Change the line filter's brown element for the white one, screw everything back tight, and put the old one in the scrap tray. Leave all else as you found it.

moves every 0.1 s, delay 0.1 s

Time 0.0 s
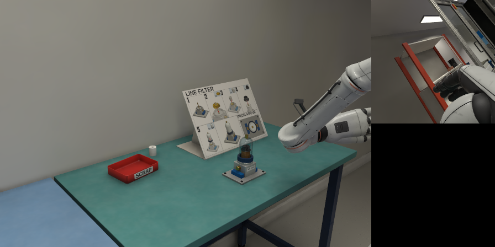C520 R656599541565513575573462443136t521485675i530648677m506649678r482650673l460647646e635534455

hold
B504503500
B513509500
R499500500 B525517500
B536525499
B543531499
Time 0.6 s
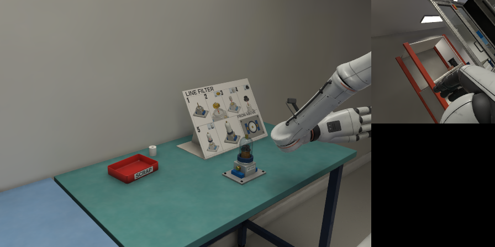C520 R648599544565513575573463443136t521485675i530648677m506649678r482650673l460647646e629534456

B546533499
B546532500
B542529500
B533524499
R502499499 B522516499
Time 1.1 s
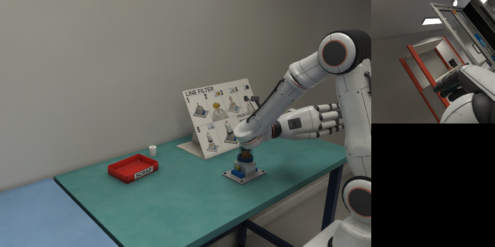C520 R619599550565513575573462443136t521485675i530648677m506649678r482650673l460647646e601534463

B510507500
hold
hold
hold
hold
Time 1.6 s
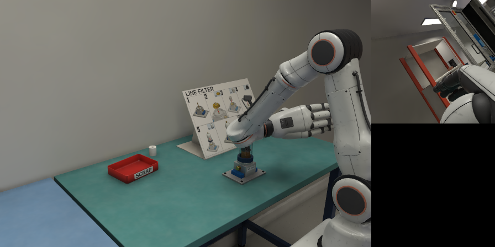C520 R615599551565513574573462443136t521485675i530648677m506649678r482650673l460647646e594534464

hold
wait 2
Ri501500500r500491501l500499501
Ri502500500m502500500r500454496l502475509
Ri503500500m503500500r502414462l507431500
Rr503424433l510412463
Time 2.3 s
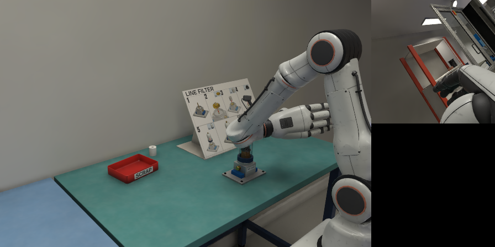C520 R615599551565513575573462443136t521485675i531648677m507649678r482618672l461631653e594534465

Rr503460430l507440435
Rr501492460l502480442
Ri501500500r501499486l500500473
Rr500500497l501500496
R494500498496499500500t500505501i500492501m500495500r500500498l501500497
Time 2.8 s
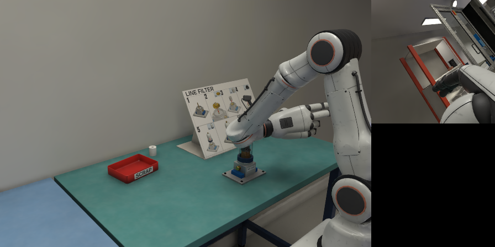C520 R615599551565513575573462443136t521484675i533648677m509649678r486557596l469555587e594534465

R481502496487496499500t500510501i500487501m500489500r500500498
R469502494479495500500t500511501i500486500m500488500
R464503493475495503500t500513500i500489500m500488500
R462503495473495506500t500512500i500488500m500488500
R462502496472496509500t500512500i500488500m500488500
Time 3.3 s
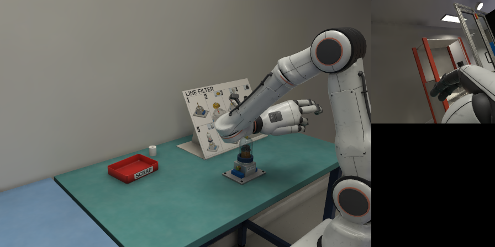C520 R601602549560538571577449462112t522500677i533631678m508634678r486557594l470555585e594532459

R461502497472497512500t500511500i500495500m501488500
R462503497473499515500t500505500i500496500m501495500
R463503498473501518500t500504500m500495500
R464503499474503520500t500502500i500497500m500499500
R464503500475504523500t500512500i500493500m500494499r500501497l500500497
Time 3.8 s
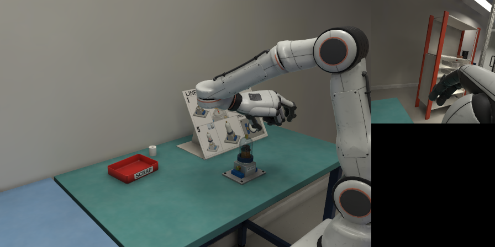C520 R579606545544580541590457487088t521511677i533620678m509621678r486557594l470555585e594531456

R465504499477506525500t500502500i500499500m500499500r500501500l501500500
R468504499479508525500t500499500i500501500r500500501
R473505500483508523500l500500501
R481504500488507518500
R491501499494503510500
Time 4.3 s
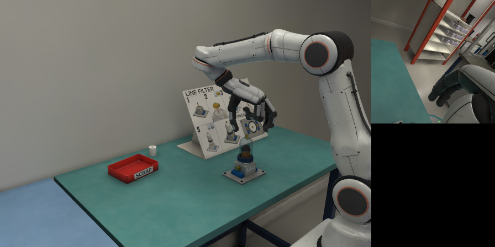C520 R560610543509600503598492484084t521514677i533619678m509619678r486557594l470555585e590535465

hold
hold
hold
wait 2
R502499500
hold
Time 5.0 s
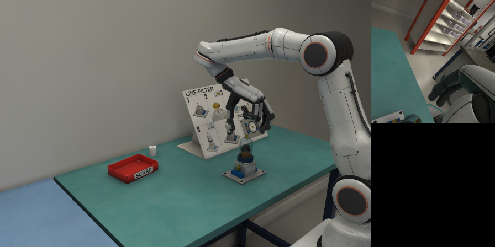C520 R558610543504600499598496483085t521513677i533619678m509619678r486557594l469555584e590535466

hold
hold
R500507503500513500500t500506500i500495500m500495500
R500515507500528500500
R500520509500539500500i500495500m500495500
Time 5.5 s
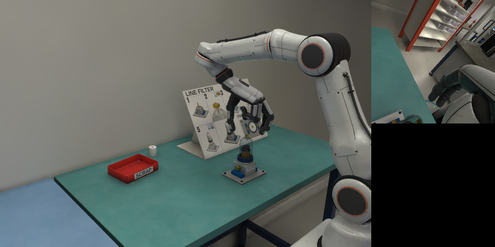C520 R558612543503600499595496470079t521516677i533617678m509617678r486557594l469555584e589536468

R500521506500546501500t500504500i500495500m500495500
R500519503500548501500t500504500
R501516502499546501500i500498500m500498500l501500500
R501513501499541501500t501515498i500493499m500493498r500501497l501500498
R501511500500536501500t500502500i500498500m500498500r500500499l501500500
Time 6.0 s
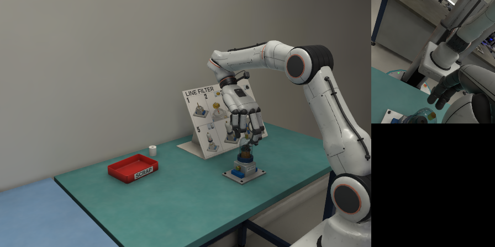C520 R558623546502600497543496410067t522523677i533611678m509611678r486557594l470555584e587545485

R501511500500534501500t500498500i500501500m500500501r500500501
R502510500500533502500t499493501m500503501
R502509500501530502500i500502500r500500501l500500501
R501507500501526502500
R500503500501516502500
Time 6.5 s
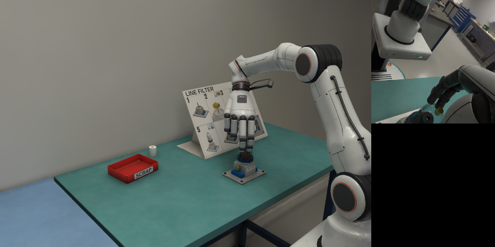C520 R558629546501600497484497401066t521523677i533610678m509610678r486557594l470555585e594545488

hold
hold
hold
R502500498500499500500t500504500i500498500m500497500
R503501498500498500500t500509500i500492500m500492500
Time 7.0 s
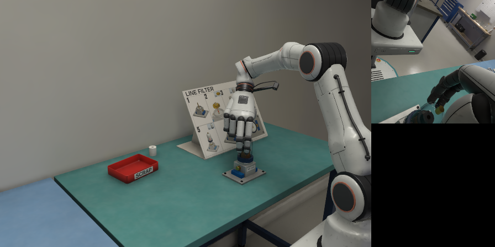C520 R558630547499600497475497403066t521523677i533610678m509610678r486557594l470555585e596544487

R503502498500497500500t500513500i500488500m500488500
R502501498500496500500t500511500i500488500m500488500
R501500498500492500500t500502500i500499500m500498500
R501500498500485500500t501512497i499496499m500496498r500500497l500500497
R501500498500473500500t501524493i499490497m500491496r500500496l501500496
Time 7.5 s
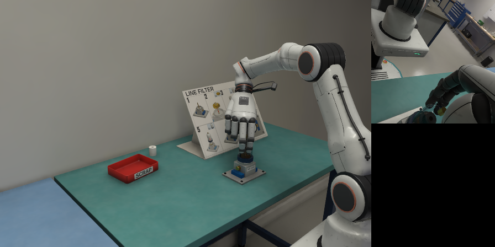C520 R559630546499600497486497401045t522533677i534600678m509599678r486557594l470555585e596544487

R500500498500462499500t501531491i499486497m499486495r500500496l501501496
R499500497501454499500i499487497r500500496l501501496
R499499497501449499500t496531491i499486497m500486496r500500496l501501496
R500499497500445498500t494531491r500500496
R501500497500444498500t494531491r500501496l500501497
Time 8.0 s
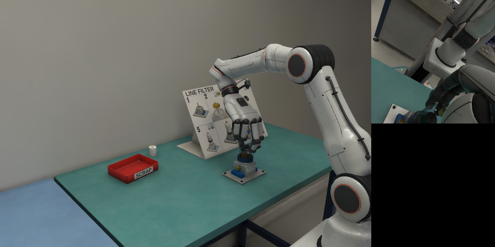C520 R559630546500600498560498420040t526535676i534597677m508597677r486557587l470557578e588545485

R501500496501445498500i498488497r500501496l500501497
R501500496501444498500
R502500496501444499500t496531491m500487496r499501497l500501497
R503500496500445499500
R504500496501446499500i498489497m500488496r499502498l500501498
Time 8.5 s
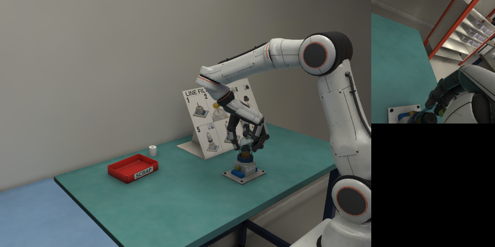C520 R559630546502600501599498513040t524535677i534596677m508597677r486558582l469558574e590535466

R504500497501447499500
R505500497501448500500t495530491r500502498l500501499
R505500498501450500500
R505500498501452500500
R505500499501453500500t500531491i498488497m500487496r500501499
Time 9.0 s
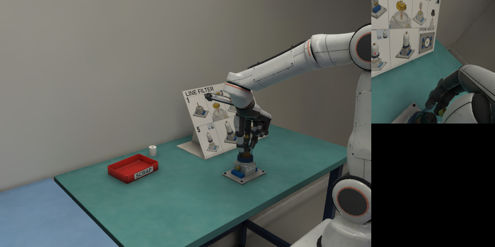C520 R558630546502600502544497590041t524535676i534597677m508597677r486560580l469560572e610528443

R506500499501460501500
R505500499501468501500
R504500500501475501500
R504500500501479501500
R504500500501482502500
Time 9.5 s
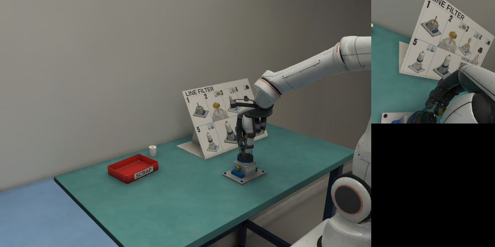C520 R559630545500600503482497598040t526536676i534598678m508597677r486561579l469560572e619528430

R504500501501483501500t496529491i498486496m500486495
R503500501500485501500
R503500501500486501500
R503500501500486501500
R503500501500485500500
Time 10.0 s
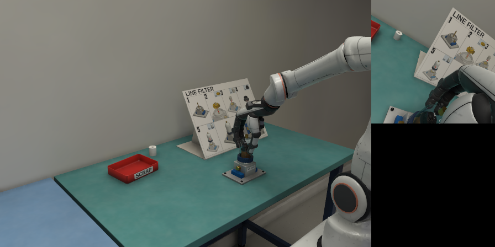C520 R559630545499600503453496588040t526536676i534598677m508597678r486561579l469560572e619528428

R503500502500484500500
R503500502500483501500
R503500502500481501500
R502500502500479501500
R502499502500475501500
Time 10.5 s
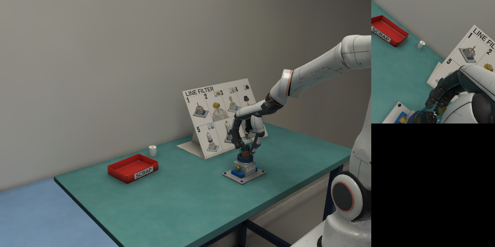C520 R559630545498600503427497568040t526536676i534598677m508598678r486561579l469560572e616528432

R502499503500472501500
R501499503500468501500
R501499503500463500500
R501499503499462500500t496529491
R500499503499464500500
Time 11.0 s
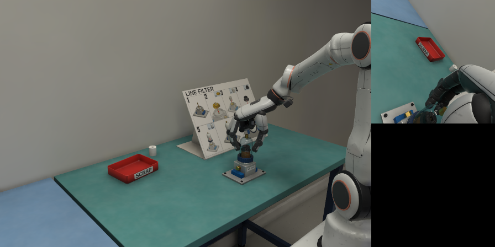C520 R559630545497600502401497515040t525536676i534598677m508598678r486561579l469560572e612528447

R500499503499474501500
R500499502498487501500
hold
R500499502
R500499502500501500500
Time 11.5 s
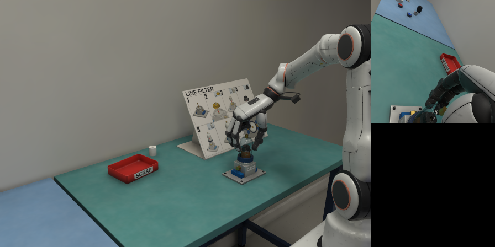C520 R559630546497600500401497484040t524536676i534598677m508598678r486561579l469560572e610530461

hold
hold
R500499501500502500500t498515497i499493499m500492498
R500499501500504500500t501500500i500500501m500499500
R500499501500505500500t500499500i500501500m500501500
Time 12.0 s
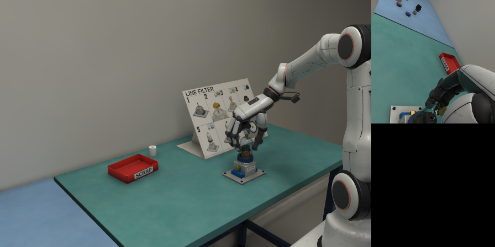C520 R559630546497600500401497486041t524536676i534598678m508598678r486561579l469560572e610530461

R500500501500507500500t500499500i500502500m500502500
R501500501501519500500t500499499i500502499
R501499500501532500500t500498500i500503500m500503500
R501499498501538501500t499493500i499507500m500506500r500498505l501498505
R501499498501538501500t498493500i499507500m500506500l500498504
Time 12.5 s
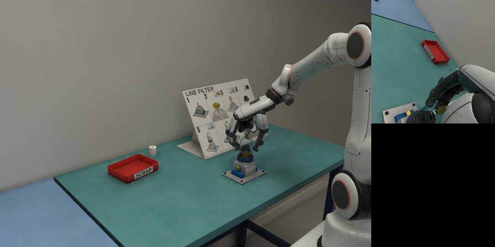C520 R559630546497600501402497521048t524532676i535602678m509602678r486561579l469560572e611529452

R501499498501535500500t498495500i499504500r500498510l501497508
R500499498501532500500i500500501r500498507l500499505
R500499498502527500500t499500500i500499500r500500505l500500505
R501499499502523500500i500499500r500500503l501500502
R500498499501520500500r500500503l501500502
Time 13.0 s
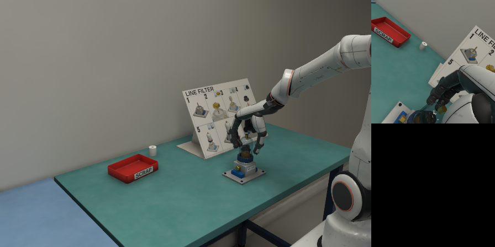C520 R560630546498600502431497572059t522526676i534607678m509607678r486558590l469557581e615528434

R500499499501518500500l501500502
R500500499501516499500r500499502l500500502
R500499499501515499500l500499502
R500499499500514500500
R500500499500515500500l501499501
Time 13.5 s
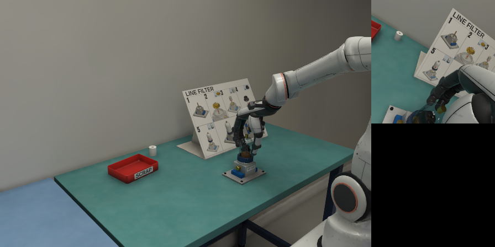C520 R560630545498600504457496590059t522526676i534607678m509607678r486557593l469556584e618528428

R500500500500516499500
R499499500500517499500
R500499500500519499500
R500500500500522499500
R500500500500527499500
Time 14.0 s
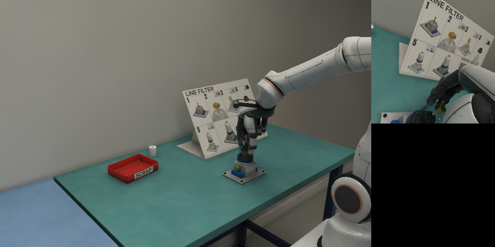C520 R560630545499600503489496599059t522526676i534607678m509607678r486557594l470555585e620528429

R500500500500532499500
R499500500500537499500
R499500499500543499500
R499500499499546499500
R499501499499549499500
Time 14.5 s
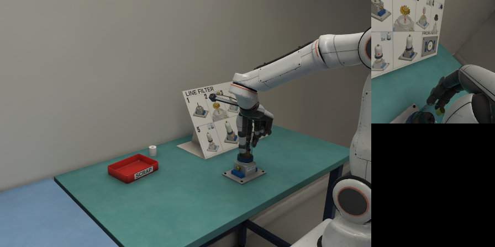C520 R559629545500600505554496584059t522526676i534607678m509607678r486557594l470555585e613528440

R499502500498551499500
R498502500498554499500
R498502500497555500500
R499502499497556500500
R500501500497557500500
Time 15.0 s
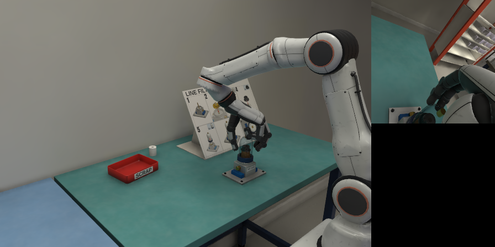C520 R559630545503600502600497500059t522526676i534607678m509607678r486557594l470555585e592534463

R499501500498557501500
R499502500498556501500
R500501500498557501500
R501500501499555502500
R501500500499551502500
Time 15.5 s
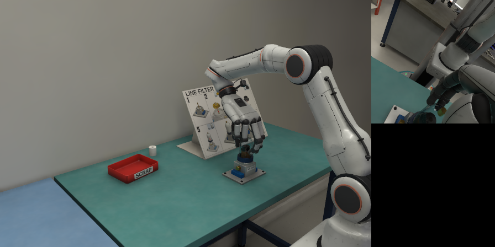C520 R559630546503600499548497412059t522526676i534607678m509607678r486557594l470555585e586545484

R501499500499546502500
R500499500500540503500
R500498500500533503500
R500497499500518503500
hold
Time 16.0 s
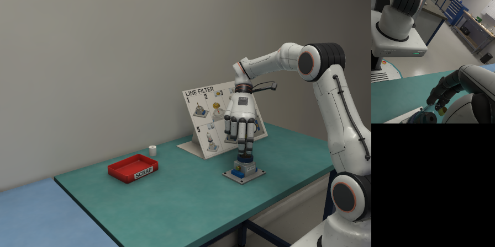C520 R559630546501600497476497403059t522526676i534607678m509607678r486557594l470555585e596544487

hold
hold
hold
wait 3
R500500499500499500500t500503500i500497500m500496500
R500500499500498500500t500509500i500491500m500490500
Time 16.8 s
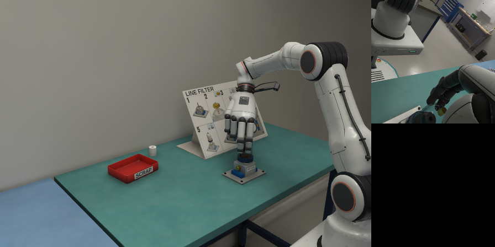C520 R559630546499600497475497403059t522526676i534606678m509607678r486557594l470555585e597543486

R500499499500497500500t500511500i500489500m500489500
R501499499500496500500t500507499i500497500m500497499r500500499l500500499
R501499499500492500500t501517496i499494498m500494497r500500496l500500497
R501499499500486500500t502528492i498488496m500490495l501500496
R500499498500474500500t502529492i498486497m500487496r500500496l501501496
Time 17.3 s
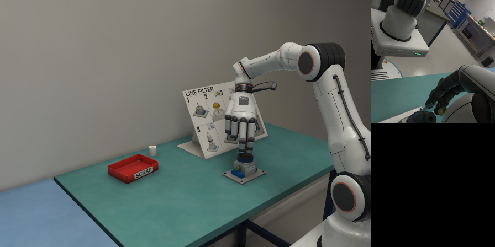C520 R559630546499600497486497401042t522535676i533599678m508598677r486557591l470555583e596544487

R500499497500462499500t502530492i498485497m500486496r500500496l501501496
R499499497501453499500r500500496l501501496
R500499497501449499500r500501496
R500499497500446498500r499501496l500501497
R501499497500445498500
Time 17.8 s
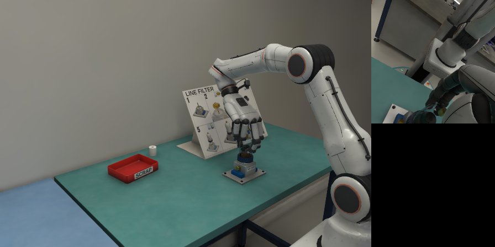C520 R559630546500600498560498420041t522535676i533597678m509596677r487557585l471557577e588545485

R501499497501444498500m500488496r499501496l500501497
R502499497501443498500
R502499498501445499500t501531491r500502498l500501498
R503499498501445499500
R503499498501446499500r500502499l500501499
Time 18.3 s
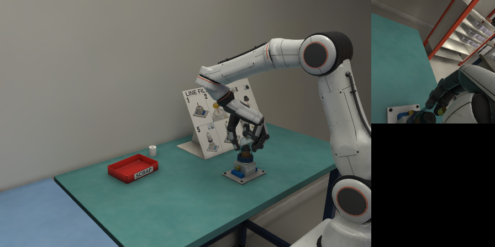C520 R559630545502600501599497512041t523535676i533598678m509596677r486559581l469558573e590535466

R503499499501446499500
R503499499501448500500i499486496r499502499
R503499499501450500500
R503499499501451501500
R503500499501453501500
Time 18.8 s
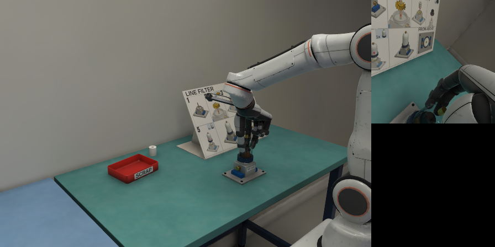C520 R559630545502600502545497589040t523535676i534597677m509596677r485561580l469559573e610528443

R503500499502460501500
R502500499502468501500
R502500500501474501500
R502500500500478501500
R502500500501482501500
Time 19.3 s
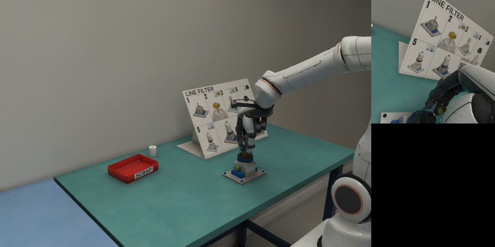C520 R559630545501600503481497598040t522536676i534598678m509597677r485561580l469559573e620528430

R501500500501484501500
R501499500500485501500
R501499500500485501500
R501500500500486501500
R501500500500486501500
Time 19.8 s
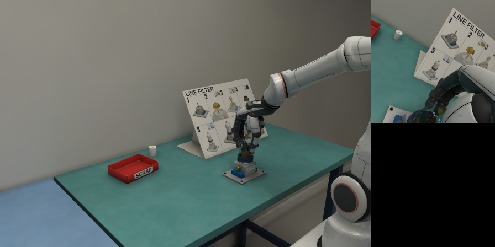C520 R559630545500600504453496588040t522536676i534598678m509597677r485561580l469559573e619528428

R501500500500484501500
R501499500500483501500
R501499500500481501500
R501499500499478501500
R500499501499475501500
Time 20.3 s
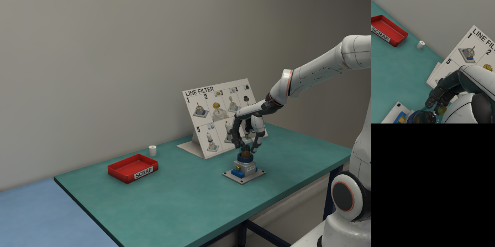C520 R559630546499600504427496568040t522536676i535598678m509597677r485561580l469559573e616528432

R500499501500472501500
R500499501500468501500
R499499501499463501500
R499499501499462500500
R499499501499464500500
